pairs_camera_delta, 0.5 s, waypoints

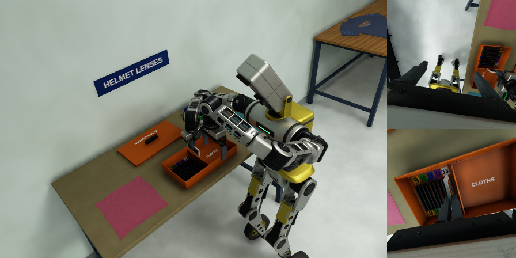R -3 93 1660, 5 74 67, 78 -44 44, 5. L 85 80 1227, 11 79 61, -54 -47 70, 110. Base. Camera 1215, -11 -79 -61

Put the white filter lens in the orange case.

R: position x=+8 y=+50 z=+20 rotation rx=+0.4 ry=-2.4 rz=-1.9 grip=-5 | L: position x=+0 y=+0 z=+0
